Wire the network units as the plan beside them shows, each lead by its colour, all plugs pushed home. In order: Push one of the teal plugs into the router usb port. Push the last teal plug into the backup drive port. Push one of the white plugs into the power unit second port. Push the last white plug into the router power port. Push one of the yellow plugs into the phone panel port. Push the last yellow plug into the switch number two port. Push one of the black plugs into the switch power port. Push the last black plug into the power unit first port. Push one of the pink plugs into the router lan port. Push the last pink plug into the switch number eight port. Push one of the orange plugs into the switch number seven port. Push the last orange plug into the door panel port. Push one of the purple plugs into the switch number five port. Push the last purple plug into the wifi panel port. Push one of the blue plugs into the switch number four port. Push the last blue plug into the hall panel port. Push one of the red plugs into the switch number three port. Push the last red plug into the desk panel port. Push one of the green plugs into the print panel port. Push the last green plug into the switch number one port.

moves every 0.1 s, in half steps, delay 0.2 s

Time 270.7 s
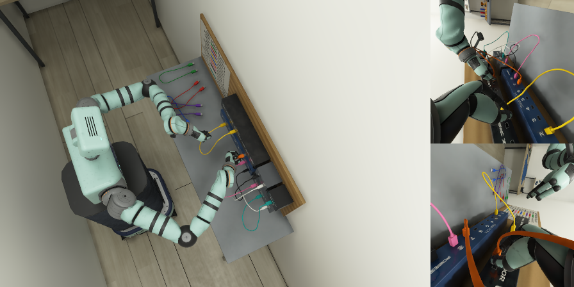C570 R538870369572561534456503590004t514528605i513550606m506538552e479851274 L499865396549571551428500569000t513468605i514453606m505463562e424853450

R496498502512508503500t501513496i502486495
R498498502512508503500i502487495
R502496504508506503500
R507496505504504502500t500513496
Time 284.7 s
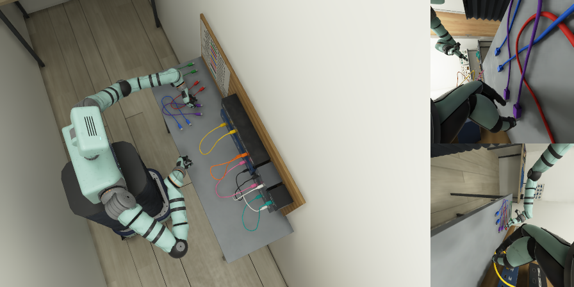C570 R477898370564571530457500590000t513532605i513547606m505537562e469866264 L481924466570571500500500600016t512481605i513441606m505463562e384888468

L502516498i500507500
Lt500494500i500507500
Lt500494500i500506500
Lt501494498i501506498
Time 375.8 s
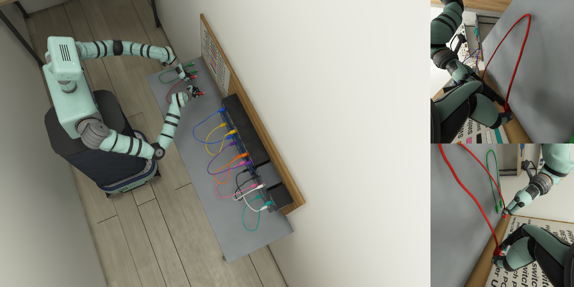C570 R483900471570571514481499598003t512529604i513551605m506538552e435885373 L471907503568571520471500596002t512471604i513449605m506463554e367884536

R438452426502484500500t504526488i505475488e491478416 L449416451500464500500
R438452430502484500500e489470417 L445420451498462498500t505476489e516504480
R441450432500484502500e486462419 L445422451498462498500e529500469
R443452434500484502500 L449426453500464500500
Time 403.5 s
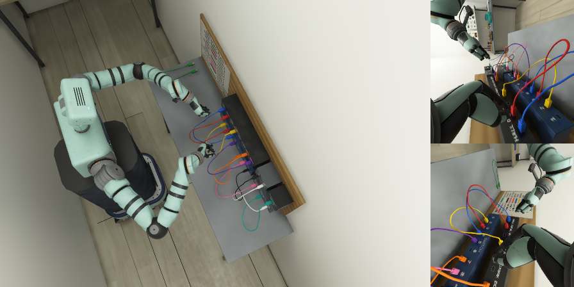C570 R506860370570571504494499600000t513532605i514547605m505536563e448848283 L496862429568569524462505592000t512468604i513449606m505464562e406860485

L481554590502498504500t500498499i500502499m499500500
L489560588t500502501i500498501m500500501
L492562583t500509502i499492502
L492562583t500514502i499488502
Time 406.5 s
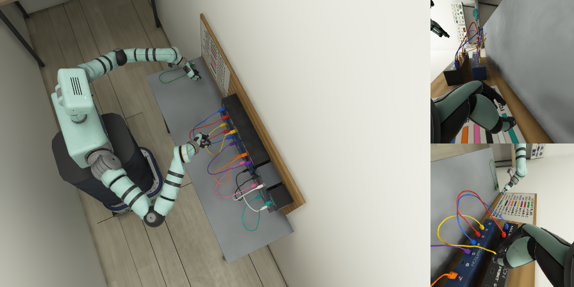C570 R498860388571571503495500600000t513532605i514547605m505536563e441848300 L481906509564571529459500591016t513480604i513440605m505463563e373877517

B500565501
B500566501
B500566501
B500564502
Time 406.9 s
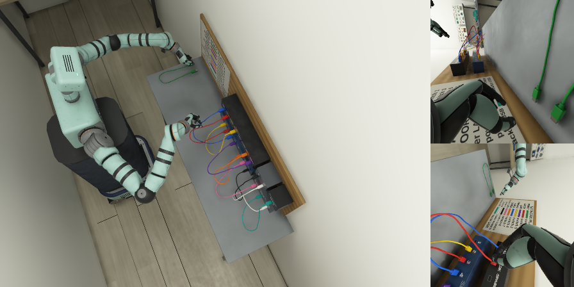C570 R486860414571571504495500600000t513532605i514547605m505536563e429848326 L469906535564571529459500591016t513480604i513440605m505463563e361877543

B499559501
B499553501
B500546501
B500537501
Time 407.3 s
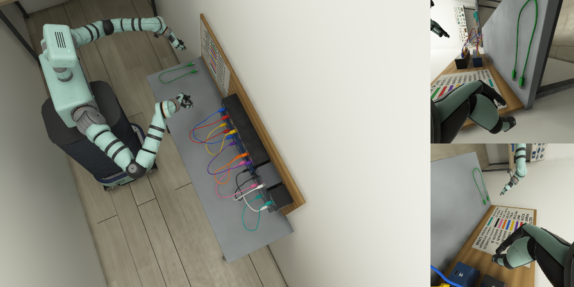C570 R474860441571571504495500600000t513532605i514547605m505536563e418848350 L456906562565571529459501591016t513480604i513440605m505463563e349877566

B500527500
B500517500
hold
hold
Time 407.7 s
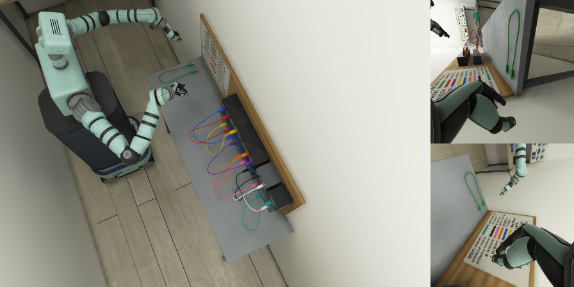C570 R470860451571571504494501600000t513532605i514547605m505536563e413848361 L452906572564571529458501591016t513480604i513440605m505463563e344877578

R500502496i500501500 B500500500
R498514518500498500500t500494500i499506500
R495526545500494500500t500489500i499512500
R495542567500490500500t500488500i499512500
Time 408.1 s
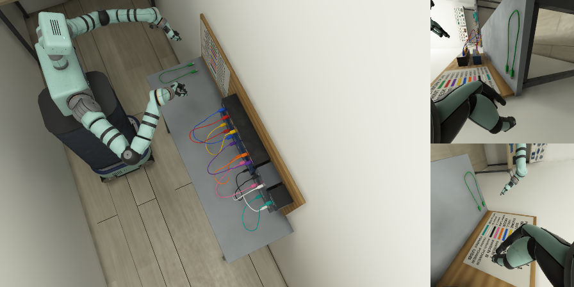C570 R470862451570571504494500600000t513531605i513548605m505536563e414850363 L452905570564571529458500591016t513480604i513440605m505463563e343877578

R498556577500490500500
R498562581500488498500
R498564583500488498500
R496564581502488500500
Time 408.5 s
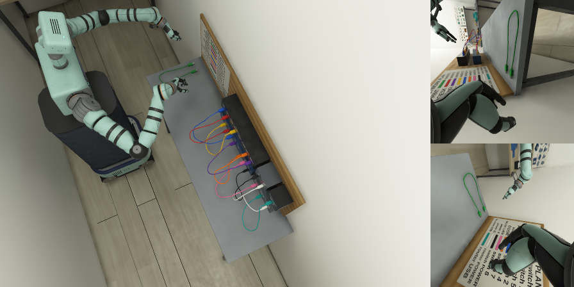C570 R470874468570571509486501599016t513520605i513559605m505536563e421861375 L452906571564571529458501591016t513480604i513440605m505463563e343877578

R496562579502488500500
R496560579502488500500
R496560579500488500500
R498560579500490498500
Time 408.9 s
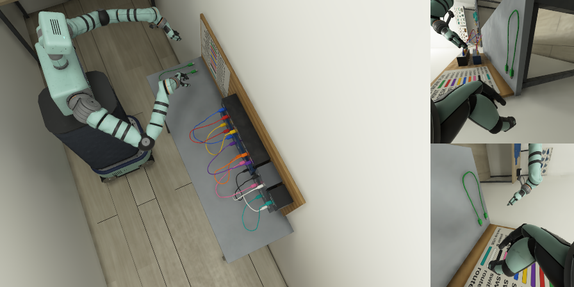C570 R470888485568571516478500597017t513519605i512560605m505536563e424872389 L452906571564571529458500591016t513480604i513440605m505463563e343877578

R496560581502490498500
R496562581502488500500e494536577
R496564581500488500500
R498562579500488500500
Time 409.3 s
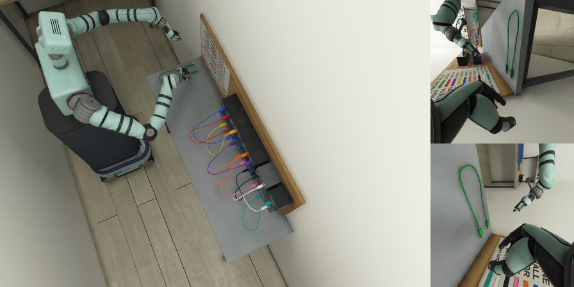C570 R470902503567571522469500595017t513519605i512560605m505536563e424880405 L452906571564571529458501591016t513480604i513440605m505463563e343877578

R498558575502490498500
R498546561502492498500
R498532542502494500500
R496516521500496500500
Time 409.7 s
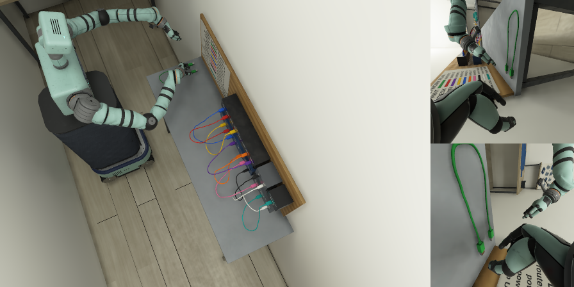C570 R470915520565571527462500593017t513519605i512560605m505536563e422883421 L452906571564571529458501591016t513480604i513440605m505463563e343877578

R496502504
hold
hold
hold
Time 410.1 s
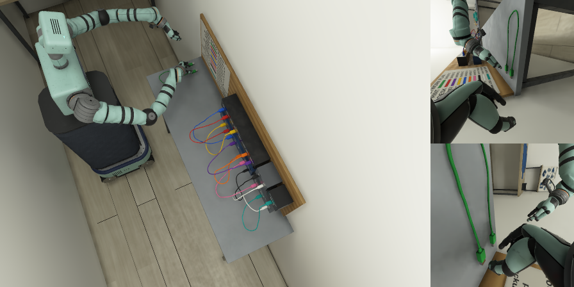C570 R470918523565571528460500592017t513519605i512560605m505536563e422883424 L452906571564571529458501591016t513480604i513440605m505463563e343877578

hold
R500498498
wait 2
R498496496
hold
R500498498
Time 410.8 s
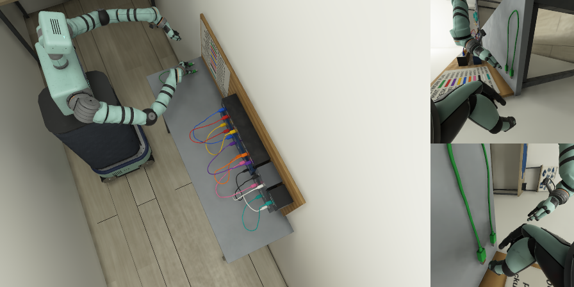C570 R470918523565571528460500592017t513519605i512560605m505536563e422883424 L452906571564571529458501591016t513480604i513440605m505463563e343877578

R504510500
R508522499
R508528499
R506526501t500504500i500497500
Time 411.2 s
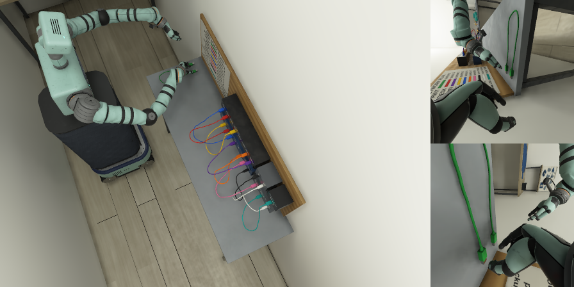C570 R471920523565571528460500592017t513519605i512560605m505536563e421883425 L452906571564571529458501591016t513480604i513440605m505463563e343877578

R504522502t500506500i500495500
R502518500t500506500i500495500
R500508498t500505500i500494500
R500500498t500505500i501494500
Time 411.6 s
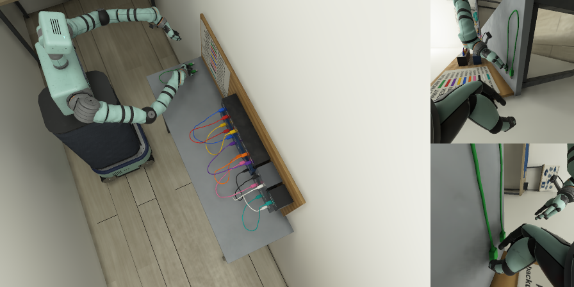C570 R473926524565571528460500592011t513523605i513557605m505536563e420884428 L452906571564571529458501591016t513480604i513440605m505463563e343877578

Rt500505500i501494500
Rt500505500i501494500
Rt501506498i501494498m500500499
Rt502516494i503484494m500500498
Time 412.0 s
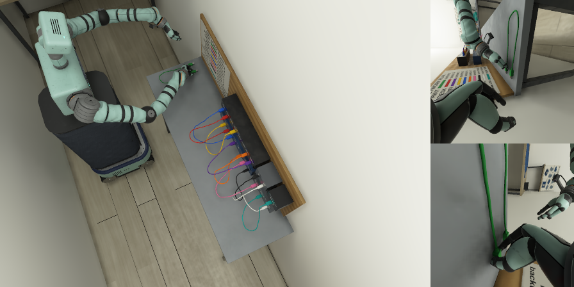C570 R473927524565571528460500592005t513527605i513552606m505536563e420884428 L452906571564571529458501591016t513480604i513440605m505463563e343877578

Rt502520492i503481491m500500497
Rt501513495i502487495
Rt501511496i502489495m500500497
Ri502489496
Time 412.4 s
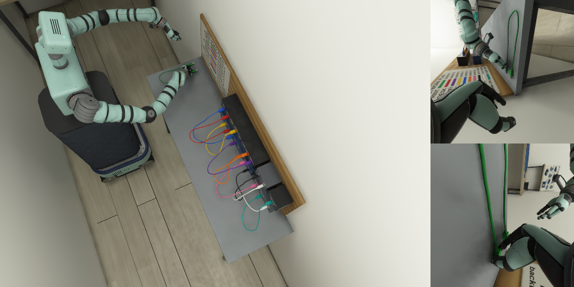C570 R473927524565571528461500592002t513528604i513550605m505536560e420884428 L452906571564571529458501591016t513480604i513440605m505463563e343877578

Rm500500497
hold
R498494496
R501480488m500500497
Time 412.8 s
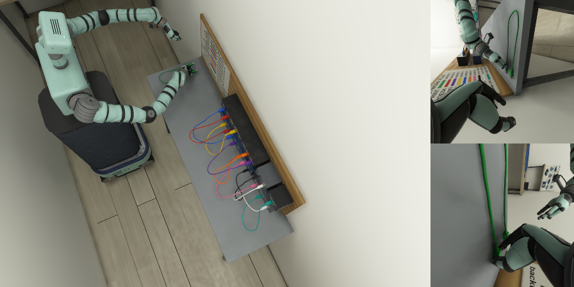C570 R473927524565571528461500592003t513528604i513551605m506537557e420884428 L452906571564571529458501591016t513480604i513440605m505463563e343877578

R505468475502502500500
R517474452502508500500
R529486429500512500500
R527494429500512500500i502488496m500501498
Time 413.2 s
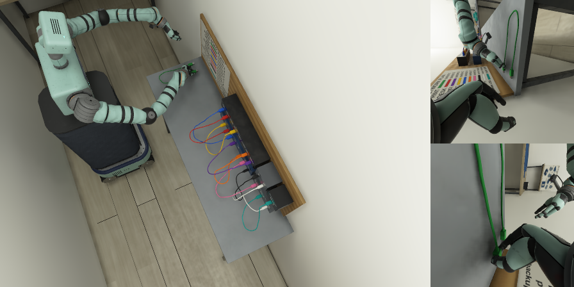C570 R475923520565571527462499592003t513528604i513551605m506537555e421884422 L452906571564571529458501591016t513480604i513440605m505463563e343877578

R522494443500510500500t501512496i502487495
R511494469500506500500t502511496i502488496
R503496490
hold
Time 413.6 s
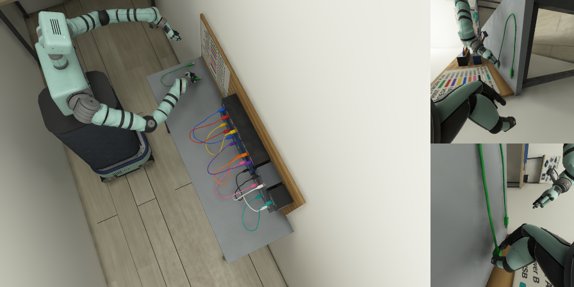C570 R481922506567571522470500595003t513528604i513551605m506538553e422884413 L452906571564571529458501591016t513480604i513440605m505463563e343877578

Rt501511497
hold
hold
L504502478
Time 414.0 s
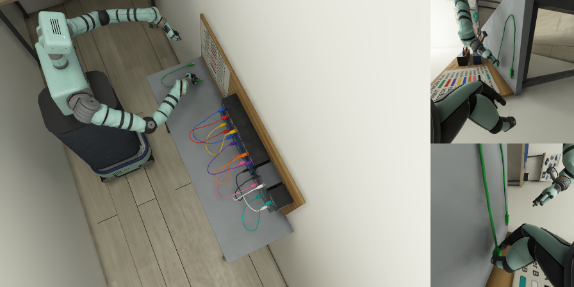C570 R481922506567571521470500595004t513528604i514550605m506538552e422884413 L452906571564571529458501591016t513480604i513440605m505463563e343877578

L511510455
L520518436
L524524423
L528524417500502500500
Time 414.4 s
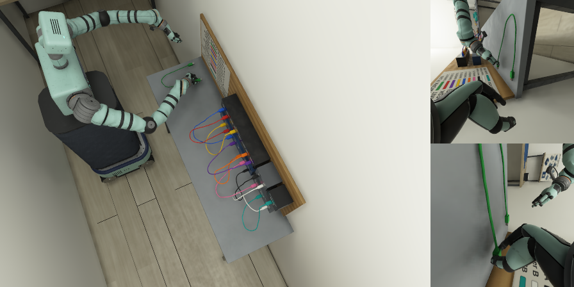C570 R481922506567571521470500595004t513528604i514550605m506538552e422884413 L454908565564571529458501591016t513481604i513440605m505463563e346879575

L529524415
L528524417
L526522421
L520518436502502500500
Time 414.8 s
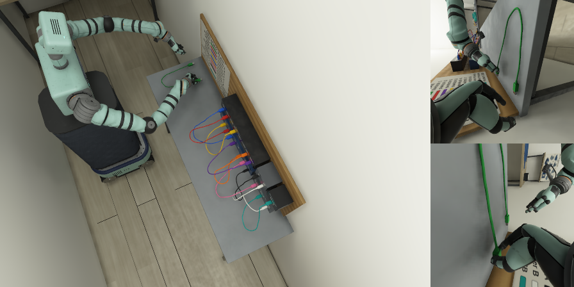C570 R481922506567571521470499595004t513528604i514550605m506538552e422884413 L461914547564571528459501591016t513481604i513440605m505463563e354882566

L511512455
L505504475
hold
L496496498
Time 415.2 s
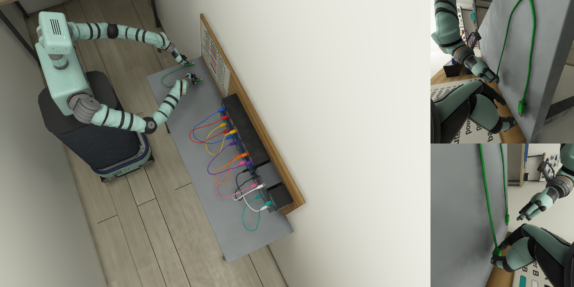C570 R481922506567571522470499595004t513528604i514550605m506538552e422884413 L465918535565571528460500592016t513481604i513440605m505463563e358884560

hold
hold
hold
L502512504500498500500
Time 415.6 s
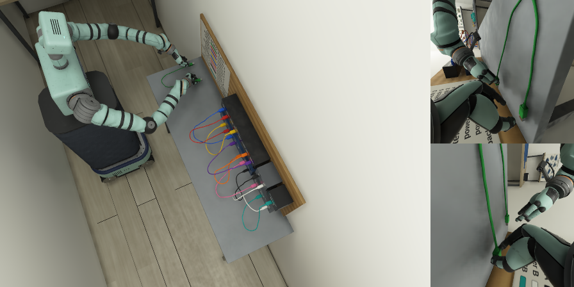C570 R481922506567571522470499595004t513528604i514550605m506538552e422884413 L465918534565571528460500592016t513481604i513440605m505463563e358884560

L505528506
L504532504
L504528504t500498500i500503500
L504524504t500495500i500505500
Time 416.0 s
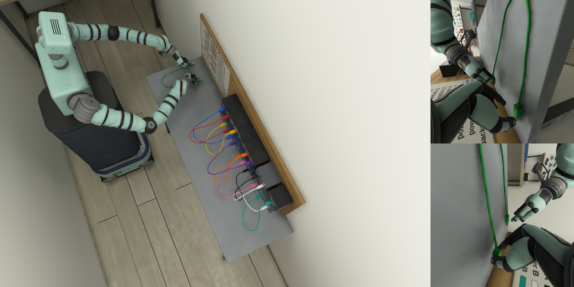C570 R481922506567571521470499595004t513528604i514550605m506538552e422884413 L466924535564571529459500591016t513481604i513440605m505463563e359885558

L502518502500498500500
L500508500t500496500i500505500
Lt500497500i500505500
Lt500497500i500505500
